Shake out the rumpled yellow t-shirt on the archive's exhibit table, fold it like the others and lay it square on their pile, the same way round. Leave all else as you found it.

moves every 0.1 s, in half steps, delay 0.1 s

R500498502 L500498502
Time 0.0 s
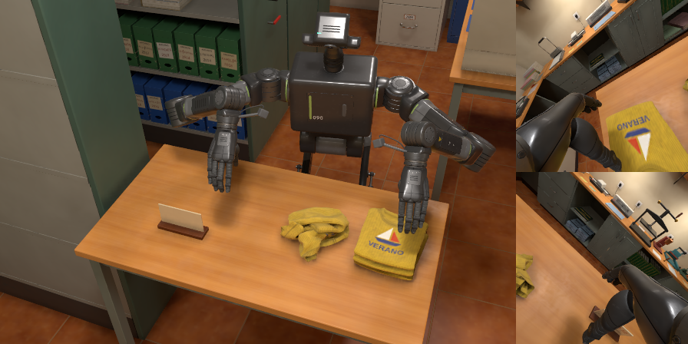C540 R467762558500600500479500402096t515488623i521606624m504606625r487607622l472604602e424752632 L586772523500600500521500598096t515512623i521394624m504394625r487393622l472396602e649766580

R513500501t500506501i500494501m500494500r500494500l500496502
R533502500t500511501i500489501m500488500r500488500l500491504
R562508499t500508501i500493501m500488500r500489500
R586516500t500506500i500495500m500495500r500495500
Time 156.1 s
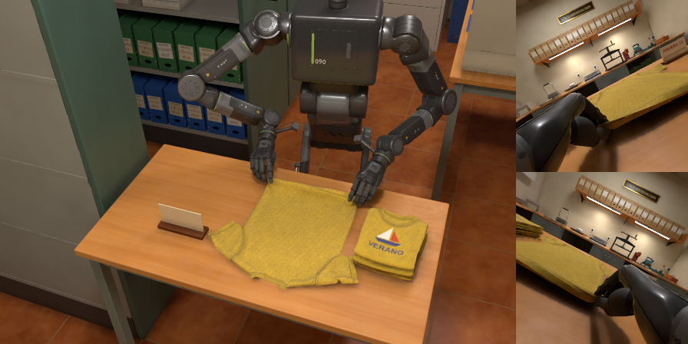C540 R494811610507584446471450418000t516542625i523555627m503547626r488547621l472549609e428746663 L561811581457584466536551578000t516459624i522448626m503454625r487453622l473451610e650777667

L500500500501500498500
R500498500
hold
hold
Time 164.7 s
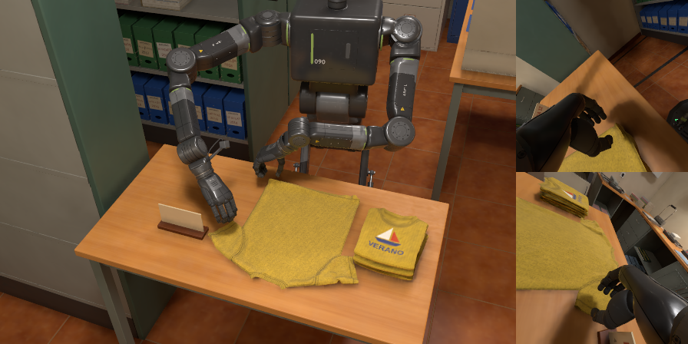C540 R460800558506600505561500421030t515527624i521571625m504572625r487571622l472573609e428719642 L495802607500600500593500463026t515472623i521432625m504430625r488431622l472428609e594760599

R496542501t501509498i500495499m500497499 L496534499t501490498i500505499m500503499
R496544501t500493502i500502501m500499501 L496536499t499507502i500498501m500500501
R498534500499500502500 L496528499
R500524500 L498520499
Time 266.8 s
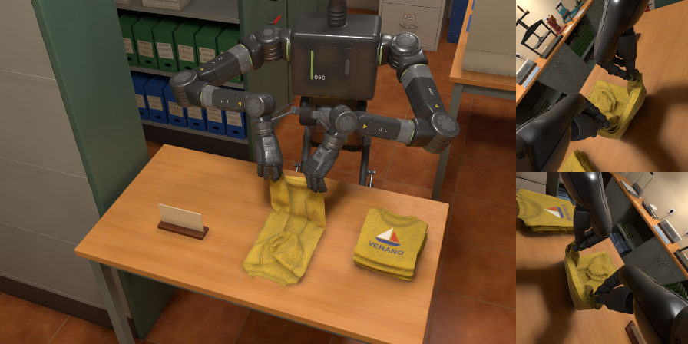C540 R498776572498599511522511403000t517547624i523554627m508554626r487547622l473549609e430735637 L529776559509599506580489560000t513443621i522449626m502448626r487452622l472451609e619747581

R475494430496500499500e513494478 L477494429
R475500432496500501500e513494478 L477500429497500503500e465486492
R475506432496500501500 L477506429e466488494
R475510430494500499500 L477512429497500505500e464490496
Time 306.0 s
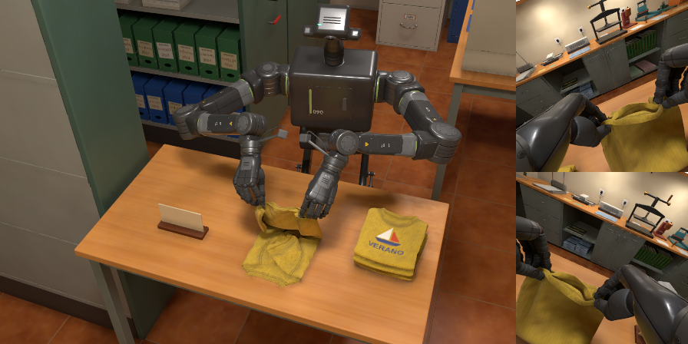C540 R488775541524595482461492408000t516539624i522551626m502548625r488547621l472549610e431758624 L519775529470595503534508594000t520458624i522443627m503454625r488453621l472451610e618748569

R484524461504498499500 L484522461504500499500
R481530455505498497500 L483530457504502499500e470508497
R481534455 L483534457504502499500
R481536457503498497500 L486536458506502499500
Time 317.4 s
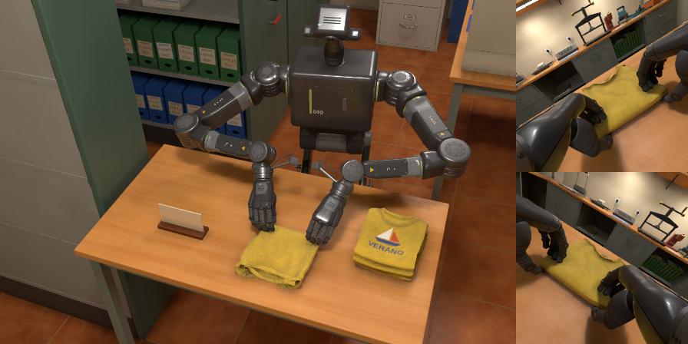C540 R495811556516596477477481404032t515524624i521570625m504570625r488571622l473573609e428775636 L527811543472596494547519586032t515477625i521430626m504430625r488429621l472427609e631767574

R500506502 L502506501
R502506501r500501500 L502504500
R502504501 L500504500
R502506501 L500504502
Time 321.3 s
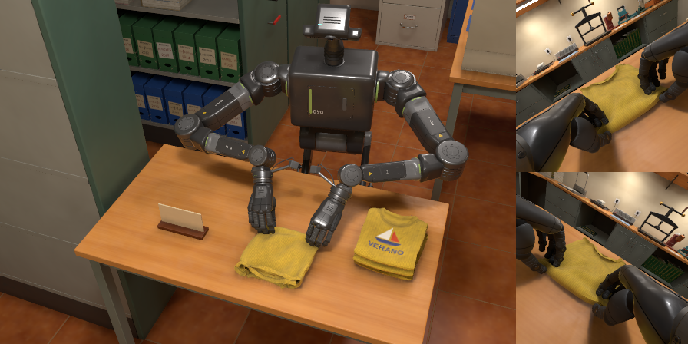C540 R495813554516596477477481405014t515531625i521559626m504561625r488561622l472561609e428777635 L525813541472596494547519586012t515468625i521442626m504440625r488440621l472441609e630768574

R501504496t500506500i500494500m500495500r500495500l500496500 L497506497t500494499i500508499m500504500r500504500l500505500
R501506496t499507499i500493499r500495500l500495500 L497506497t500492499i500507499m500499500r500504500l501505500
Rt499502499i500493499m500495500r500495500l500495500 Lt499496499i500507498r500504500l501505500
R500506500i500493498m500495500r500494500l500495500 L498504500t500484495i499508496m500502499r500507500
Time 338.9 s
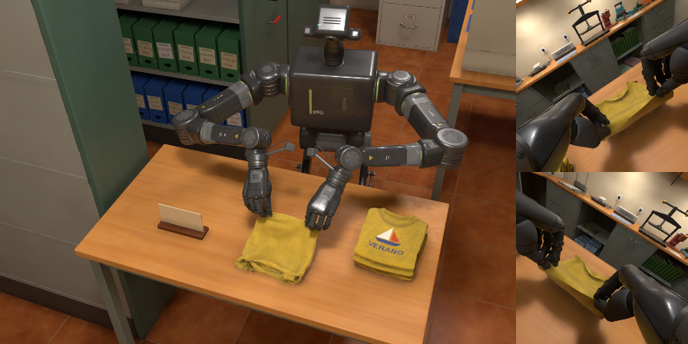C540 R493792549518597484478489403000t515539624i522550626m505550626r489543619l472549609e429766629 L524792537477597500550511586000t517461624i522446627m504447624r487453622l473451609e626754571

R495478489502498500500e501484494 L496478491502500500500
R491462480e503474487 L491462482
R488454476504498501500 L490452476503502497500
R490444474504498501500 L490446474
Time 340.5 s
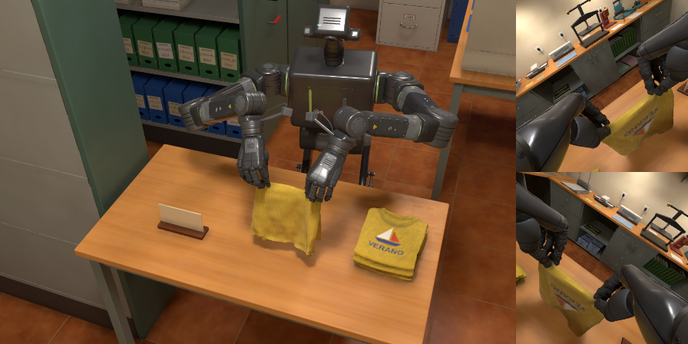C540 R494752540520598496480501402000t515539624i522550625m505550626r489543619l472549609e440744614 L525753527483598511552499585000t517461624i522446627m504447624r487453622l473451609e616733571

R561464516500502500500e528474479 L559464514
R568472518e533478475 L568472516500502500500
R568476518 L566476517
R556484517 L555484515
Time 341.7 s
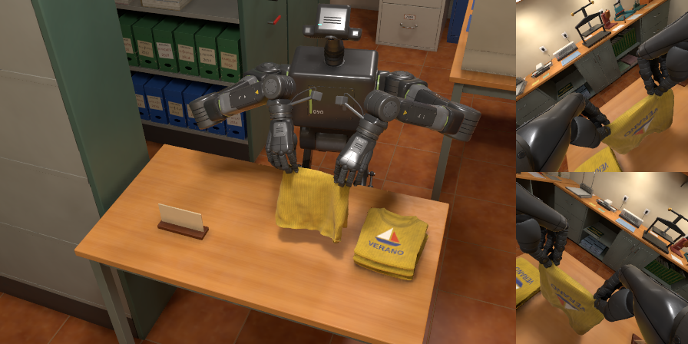C540 R512746545520598496479501402000t515539624i522550625m505550626r489543619l472549609e449737608 L543746531483598511553500585000t517461624i522446627m504447624r487453622l473451609e630733574

hold
hold
R499496502
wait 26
Lm501509496
hold
hold
hold
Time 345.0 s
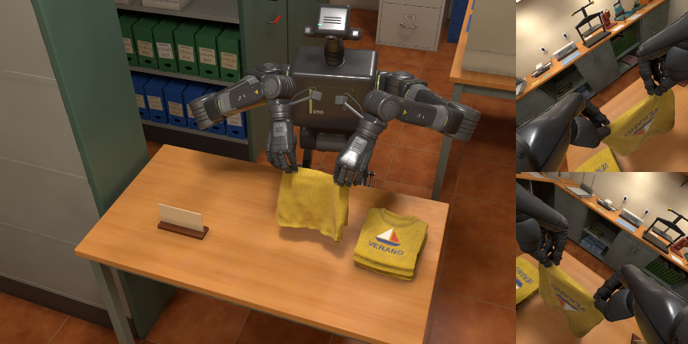C540 R512746544520598496479501402000t515539624i522549625m505550626r489543619l472549609e449737608 L542746531482598511553500585000t517460624i522446627m504448624r487453622l473451609e630732574

Lt504457474
hold
hold
hold
hold
Lt505456473i495531484m501511495
hold
hold
Lt504456473
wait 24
R507494504 L508494506
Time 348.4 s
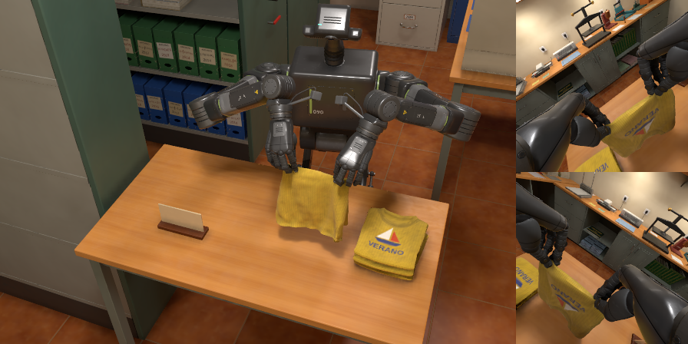C540 R512746544520598496479501402000t515539624i522549625m505550626r489543619l472549609e449737608 L542746531483598511553500585000t518460624i523446627m506447625r487453622l473451609e630732574

R514490509 L515490511
R529484516500502500500 L529482516
R538480520 L537480518
R546478522 L544478520500502500500e535490516
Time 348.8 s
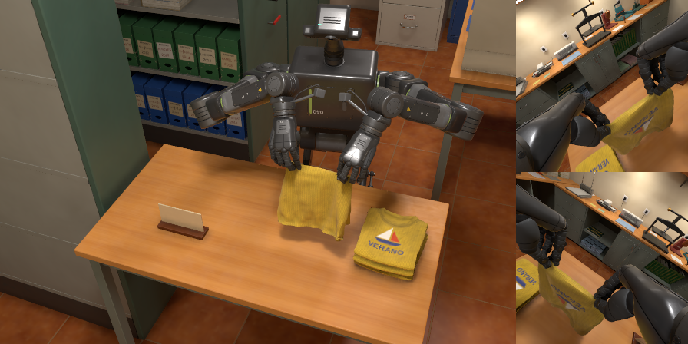C540 R515744546520598496478501402000t515539624i522549625m505550626r489543619l472549609e450736607 L546744533482598511553500585000t518460624i523446627m506447625r487453622l473451609e632732575

R547478524 L548480521
R549482523 L548480521
R549486523 L548484521
R548488521 L548486521
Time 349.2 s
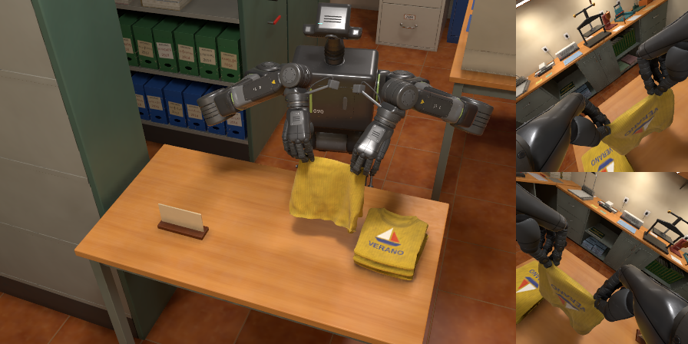C540 R524741550520598496478501402000t515539624i522549625m505550626r489543619l472549609e456732605 L555741537483598511554500584000t518460624i523446627m506447625r487453622l473451609e640731579

R550490521e529470493 L548490521
R550494521e524464498 L550494521
R548494519e528466497 L550494519
R550494519e531480492 L550494519
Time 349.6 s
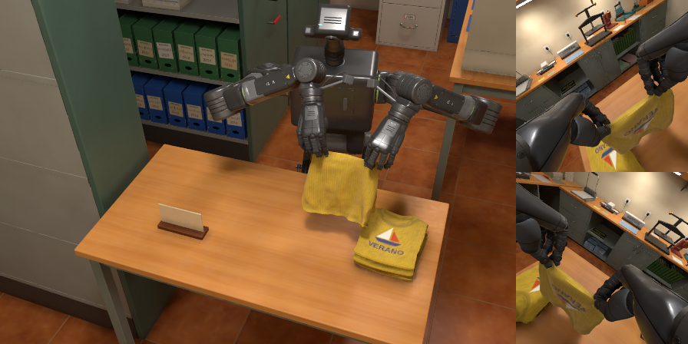C540 R535739554520598496478501402000t515539624i522549625m505550626r489543619l472549609e463726603 L566739541482598511554500584000t518460624i523446627m506447625r487453622l473451609e649733583

R552494518e535476492 L550496519
R552498518500502500500e537464499 L551498516501502498500
R552496518e534458504 L551494516
R550498519e534458506 L552496518
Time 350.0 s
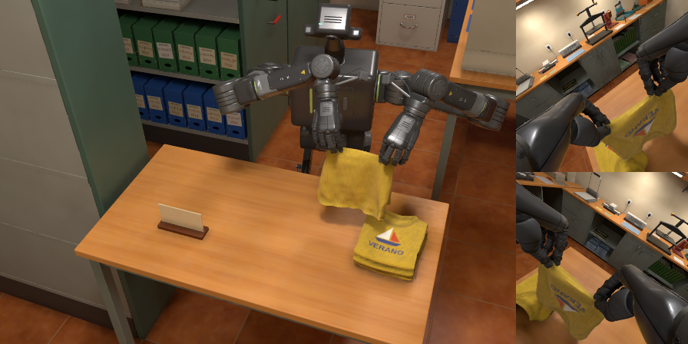C540 R545739557520598496477501403000t515539624i522549625m505551626r489543619l472549609e468722602 L575739543483598512554499584000t518460624i523446627m506447625r487453622l473451609e655734587

R551494516e537470501 L552494518
R552496518e540482496 L552496518500500500500
R552498518e546488493 L552498518
R550496519 L549496517
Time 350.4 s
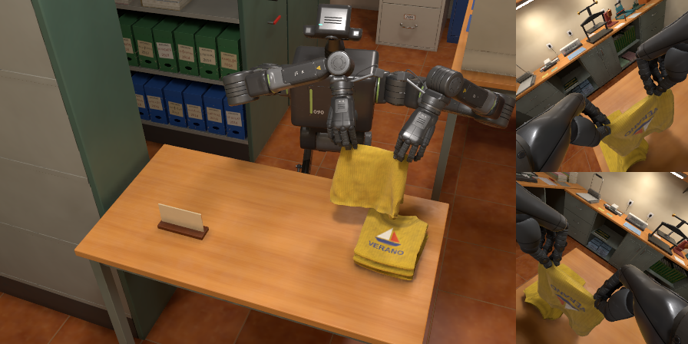C540 R555739560520598496477501403000t515539624i522549625m505551626r489543619l472549609e476715603 L586739546483598512554500584000t518460624i523446627m506447625r487453622l473451609e662736593

R550496519 L550496519
R550498521500500498500 L550498521
R553500522e547476505 L553500522502502500500
R558500525501500498500e547462515 L557500523
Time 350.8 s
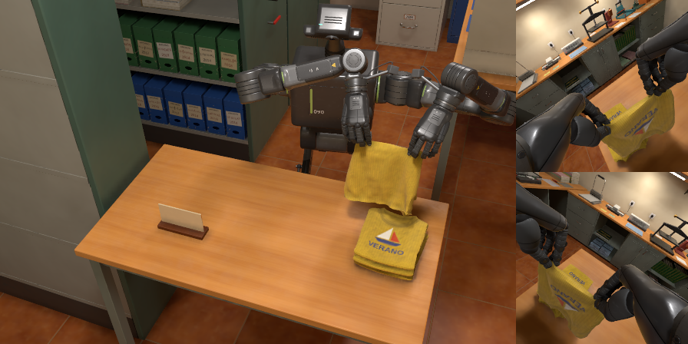C540 R565739563520598496477501403000t515539624i522549625m505551626r489543619l472549609e484713602 L596739550483598512554500584000t518460624i523446627m506447625r487453622l473451609e668738599

R560502527e549450525 L558502525503500497500
R555506524503500497500e549458523 L556506526
R548508521e544466520 L551508523503500497500
R537512518503500497500e536478514 L539510517504500499500
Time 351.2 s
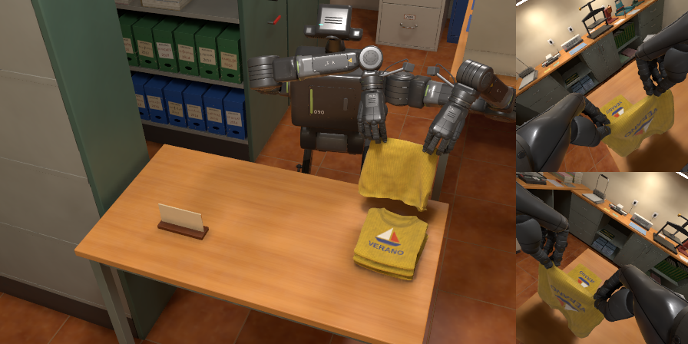C540 R578740568521598498477503403000t515539624i522549625m505551626r489543619l472549609e495704606 L609740554484598513555497584000t518460624i523446627m506447625r487453622l473451609e675741608

R529514516e530484511 L528514514
R517526510504500499500e518492508 L517526510503500497500
R510534508e513500501 L512536507503500497500
R506546507503500497500e504510493 L507544504503500497500
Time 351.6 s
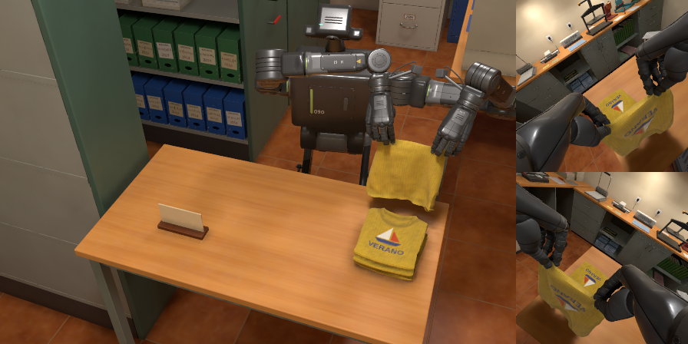C540 R582744570522598500477505403000t515539624i522549625m505551626r489543619l472549609e498702608 L613744556485598516555495584000t518460624i523446627m506447625r487453622l473451609e677743612

R503550505503500497500e505518486 L505548505504500499500
R503544503 L501544504
R500532502502500500500 L501532504502500500500
R499516502 L499516502
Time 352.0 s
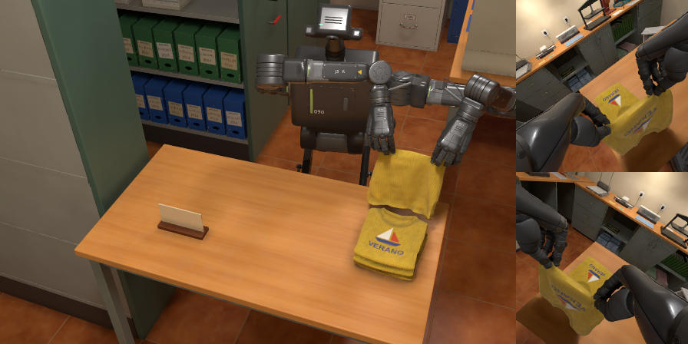C540 R583754570523597502477507403000t515539624i522549625m505551626r489543619l472549609e499705606 L614754557486597518555493583000t518460624i523446627m506447625r487453622l473451609e680746617

hold
hold
hold
hold
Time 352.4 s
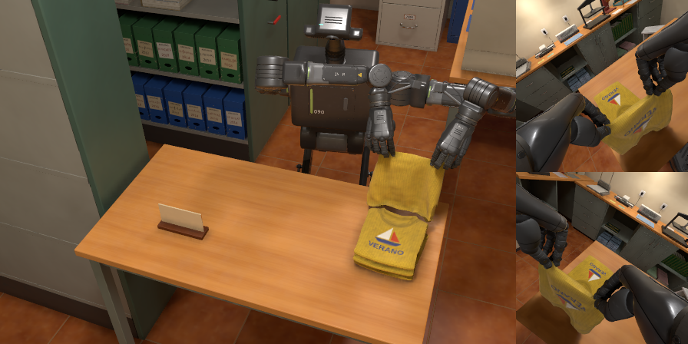C540 R583755570523597502477507403000t515539624i522549625m505551626r489543619l472549609e499705605 L614755557486597518555493583000t518460624i523446627m506447625r487453622l473451609e680746617

hold
hold
L496496501
hold
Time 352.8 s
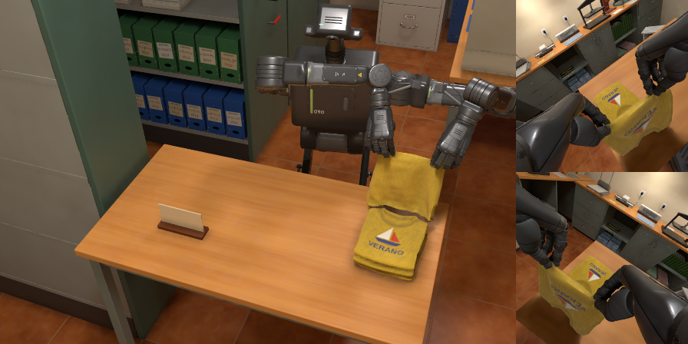C540 R583755570523597502477507403000t515539624i522549625m505551626r489543619l472549609e499705605 L614755557486597518555493583000t518460624i523446627m506447625r487453622l473451609e680746617

hold
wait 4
R495498497 L497498497
R491498490502500500500 L493498489502500500500
R487500479 L489500478
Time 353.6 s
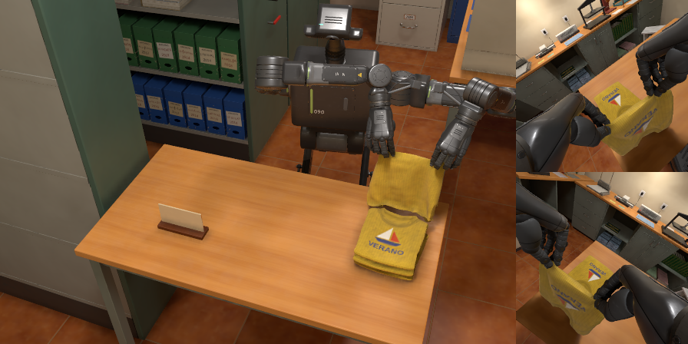C540 R583755569523597502477507403000t515539624i522549625m505551626r489543619l472549609e498706605 L613755556486597518555492583000t518460624i523446627m506447625r487453622l473451609e679746616

R484502469503500497500 L485500471503500497500
R481504465503500497500 L481502465503500497500
R481504463505500497500 L481504463505500497500
R481506465 L481506465
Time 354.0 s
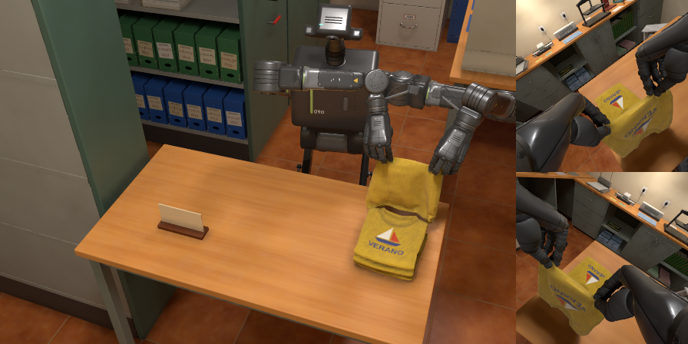C540 R580756562524597505477511403000t515539624i522549625m505550626r489543619l472549609e496709603 L611756549487597521555489583000t518460624i523446627m506447625r487453622l473451609e675745608

R484506467503500497500 L484508467503500497500
R482510469503500497500 L484510469503500497500e481494472
R482514469505500497500 L484514469505500497500e481494474
R482520469506500499500 L483518471
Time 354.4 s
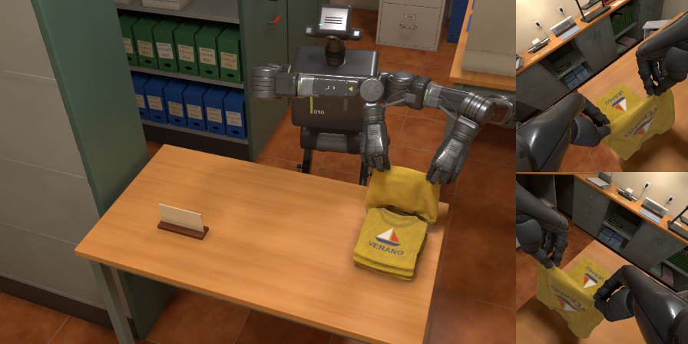C540 R577758556526596507477513404000t515539624i522549625m505550626r489543619l472549609e494712602 L608758543489596524555486583000t518460624i523446627m506447625r487453622l473451609e672745604

R484524469506500499500 L485522471505500497500
R485526473505500497500e496520491 L485526471505500497500
R485526473 L485526471505500497500
R483524473503500497500 L485526473504500499500
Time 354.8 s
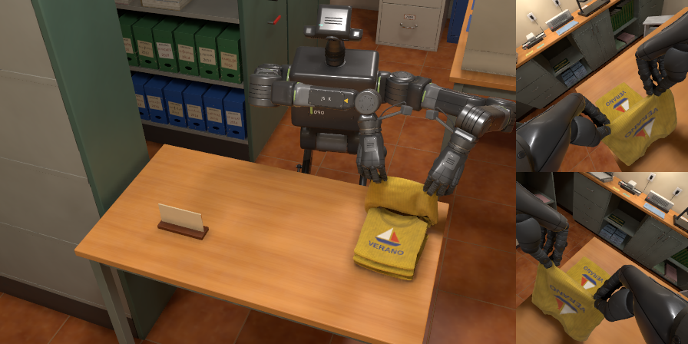C540 R574764550528595512478518404000t515539624i522549625m505550626r489543619l472549609e493717599 L605764536491596528554481582000t518460624i523446627m506448625r487453622l473451609e668745597

R485524473503500497500 L486524475504498499500
R485526473506500499500 L488526474503498497500
R486526475506500499500 L486526475503500497500
R486528475 L485528473503500497500
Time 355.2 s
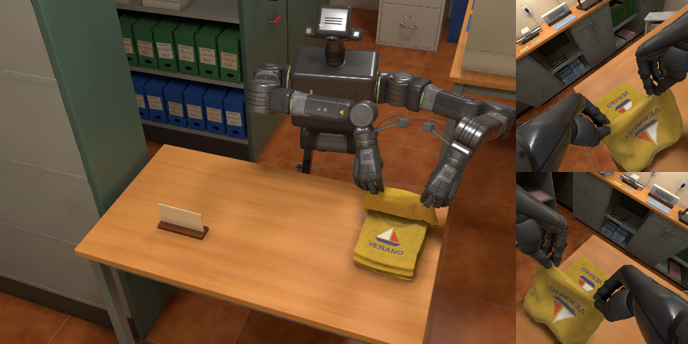C540 R572769544529595515478522405000t515539624i522549625m505550626r489543619l472549609e492722597 L603769531492595531554478582000t518460624i523446627m506447625r487453622l473451609e664746593

R486528477503500497500 L486526475504500499500
R486526477503502497500 L488526476503500497500
R487524479503502497500 L489524480503500497500
R490520484 L492520483503500497500
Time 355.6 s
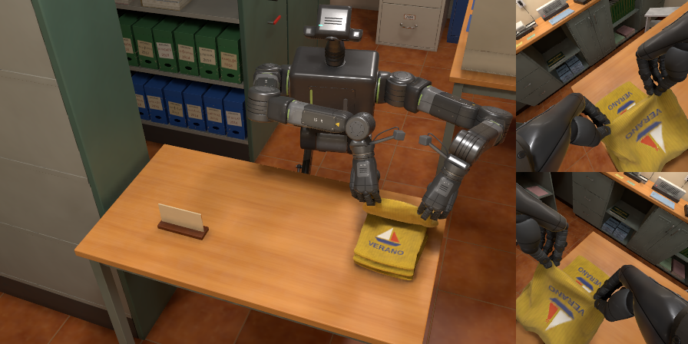C540 R570775539530594517478525406000t515539624i522549625m505550626r489543619l472549609e492726596 L600775525493594533553475581000t518460624i523446627m506447625r487453622l473451609e660748589

R494514491502500500500 L493512489
R497506497 L497506495
L496500501
R499498502
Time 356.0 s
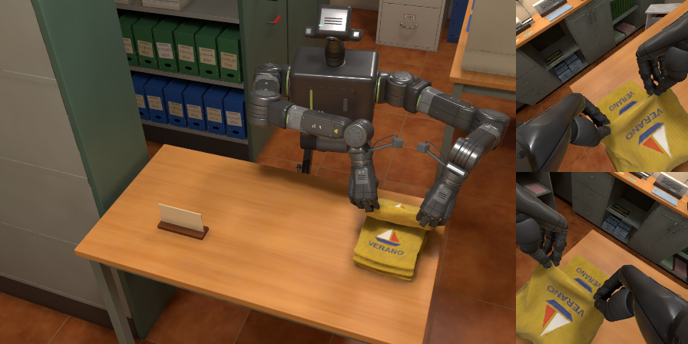C540 R569777537530593518478526406000t515539624i522549625m505550626r489543619l472549609e492728595 L600777524494594534553474581000t518460624i523446627m506447625r487453622l473451609e658748588

hold
hold
hold
R496498499 L498498499502500500500
R494498493501500498500 L496498493
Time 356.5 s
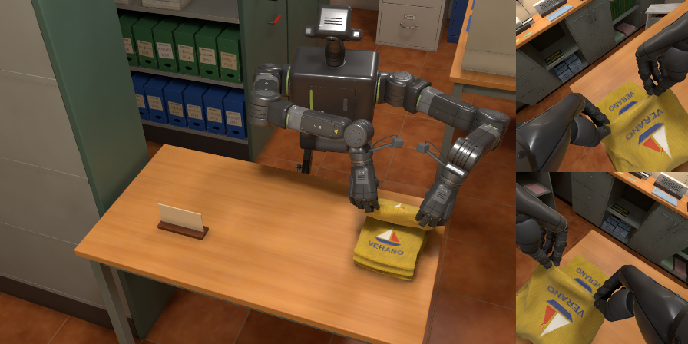C540 R569777537530594518478526406000t515539623i522549625m505551626r489543619l472549609e492728595 L600777524494594534553474581000t518460624i523446627m506447625r487453622l473451609e658748588

R490498486 L492498485502500500500
R488500482503500497500 L489498482504500499500
R487502481e512504497 L487500481
R487504481504500499500 L487502481503500497500
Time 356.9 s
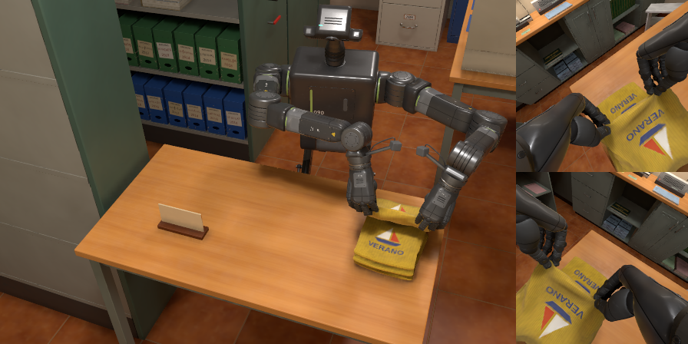C540 R567777534532593520478528406000t515539623i522549625m505551626r489543619l472549609e492730595 L598777521494593537553472580000t518460624i523446627m506447625r487453622l473451609e655748585

R489504480504500499500 L489504480
R489506482 L489506480503500497500
R489506482503500497500 L489506480
R488506482 L489506482503500497500
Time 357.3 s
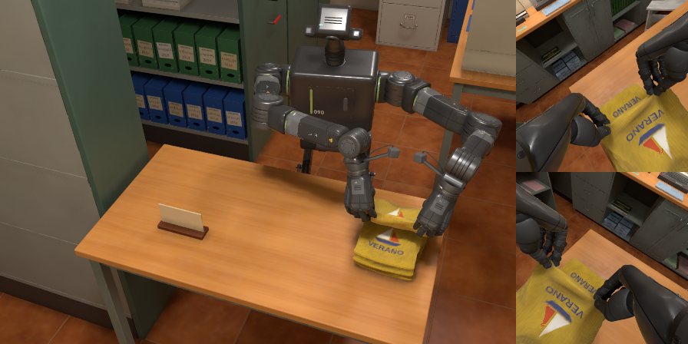C540 R566779529532592523479530407000t515539623i522549625m505551626r489543619l472549609e494732594 L596779516495592539553469579000t518460624i523446627m506447625r487453622l473451609e649747581

R488510484 L492508483
R490510486502500500500 L490510486501500498500
R492514485 L492514485502500500500
R490516486504500499500 L490516486504500499500
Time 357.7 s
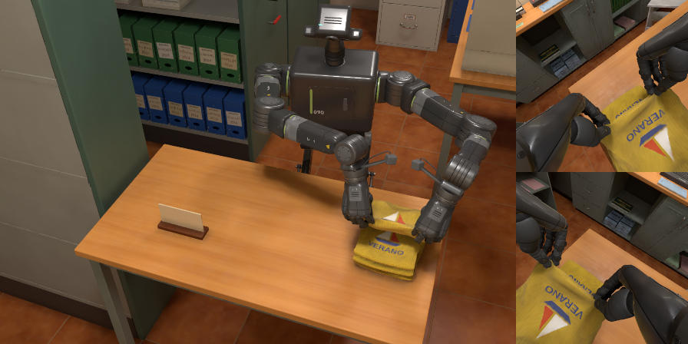C540 R564781526533591524479532408000t515539623i522549625m505551626r489543619l472549609e496734593 L595781512496591540553468579000t518460624i523446627m506447625r487453622l473451609e645748579

R490520486 L493520487
R491520488503500497500 L491520490503500497500
R494520491 L493520489
R494520493 L494520491
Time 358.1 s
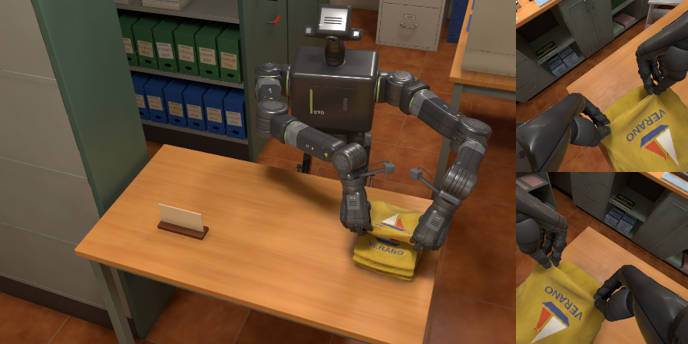C540 R563786523534590527479535409000t515539623i522549625m505551626r489543619l472549609e498738593 L593786509497590543552465578000t518460624i523446627m506447625r487453622l473451609e640749576

R495516495502500500500 L494516493502500500500
R495512497 L497512497
hold
hold
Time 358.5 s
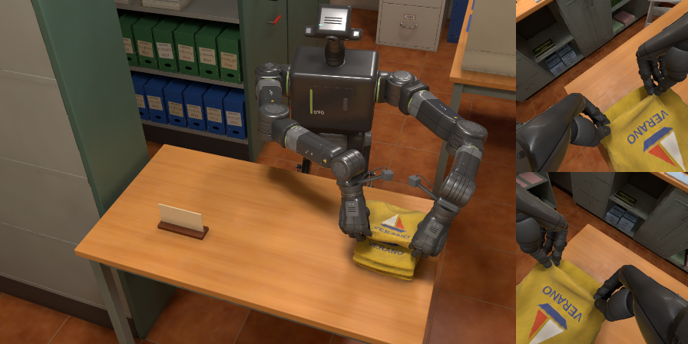C540 R562789522534590528480536409000t515539623i522549625m505551626r489543619l472549609e499740593 L593789508497590544552464577000t518460624i523446627m506447625r487453622l473451609e639750575

R497498503
hold
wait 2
R499488506498500500500 L499488504e500490502
R502478508496500501500 L500478508496500501500
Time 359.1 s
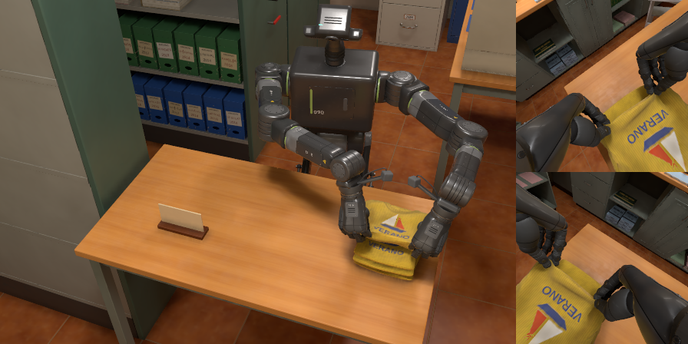C540 R562789522534590527480536409000t515539623i522549625m505551626r489543619l472549609e499740593 L593789508497590543552464577000t518460624i523446627m506447625r487453622l473451609e639750575

R503464514494500501500 L501462514494500501500
R504454516494500501500 L504454517493500504500
R505446519493500504500e494460510 L507446519493500504500
R506446523493500504500e498460507 L507446521493500504500
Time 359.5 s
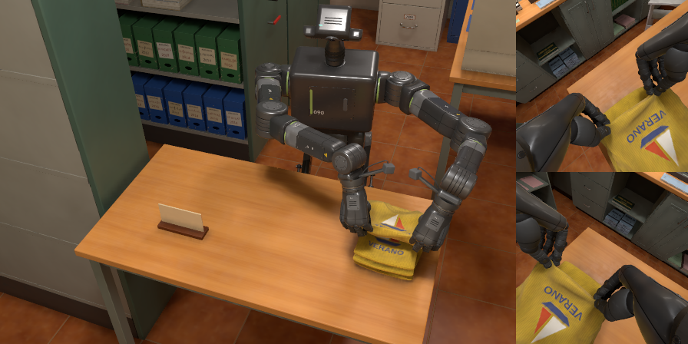C540 R563783523533591525479533408000t515539623i522549625m505551626r489543619l472549609e497737593 L593783510496591541553467579000t518460624i523446627m506447625r487453622l473451609e642747577

R506444525491500504500 L508444523493500504500
R506446525491500504500 L508446525491500504500
R509446527491500504500 L509446529491500504500
R509450531493500504500 L510448533493500504500
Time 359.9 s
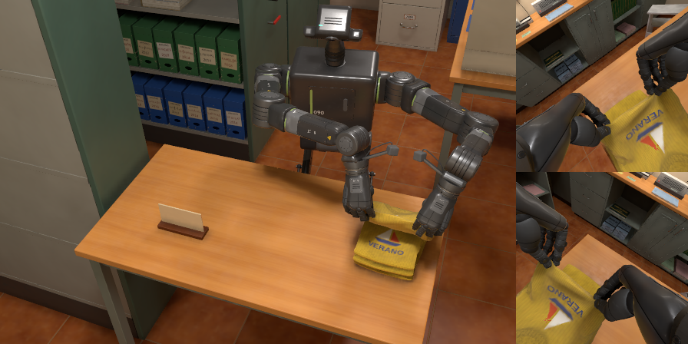C540 R564773527531593519478526406000t515539623i522549625m505551626r489543619l472549609e495729595 L595773513494593535554473580000t518460624i523446627m506447625r487453622l473451609e648745580

R513450536493500504500 L513450536493500504500
R513452538493500504500 L511452536492500502500
R513452538492500502500 L513450536492500502500e528484524
R511450538492500502500 L511450536493500504500
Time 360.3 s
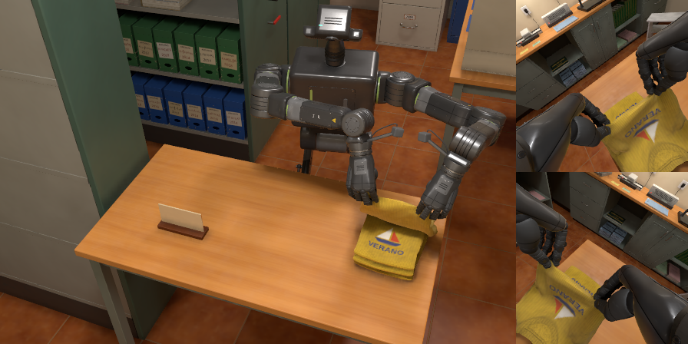C540 R567763534528595513477520405000t515539623i522549625m505551626r489543619l472549609e494721598 L598763520491595529554480582000t518460624i523446627m506447625r487453622l473451609e655742586

R508450535493500504500 L510452535493500504500
R508452531493500504500 L508452531493500504500
R504446526493498504500e505462519 L503446528493500504500
R495442524491498504500e501460520 L496440526491500504500
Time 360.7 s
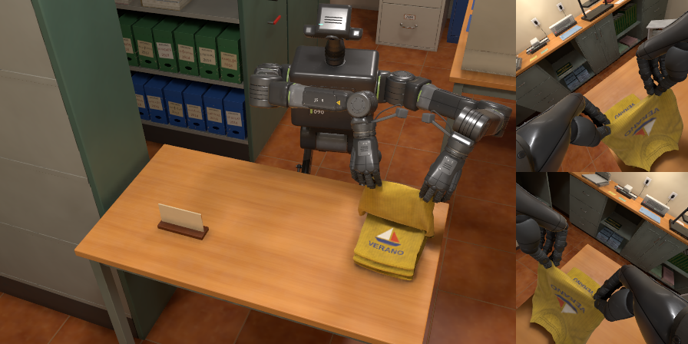C540 R569754540526596508477514404000t515539623i522549625m505551626r489543619l472549609e494714600 L600754526489596524554486583000t518460624i523446627m506447625r487453622l473451609e659740590

R487436524489498505500 L488436528491500504500
R479440526489500505500 L481438525491498504500
R474452521491500504500 L475452523491498504500
R471468517491500504500 L471468515491500504500
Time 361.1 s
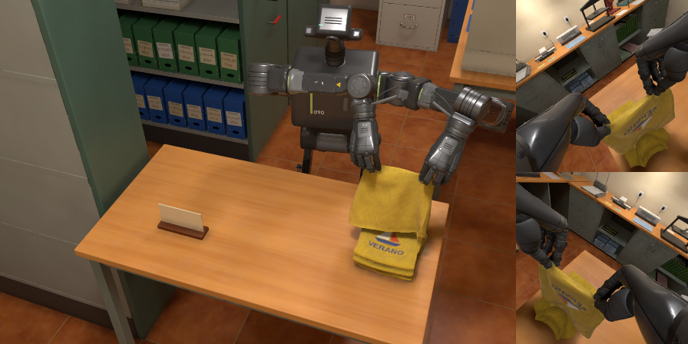C540 R567744543523597502477508403000t515539623i522549625m505551626r489543619l472549609e492708604 L598744530486597519554492584000t518460624i523446627m506447625r487453622l473451609e660738590

R467486510493498504500 L465486510493500504500
R460492506 L460492504495500503500e493492496
R453496501496500501500 L453498501494500501500
R446498499496500501500 L448496498494500501500
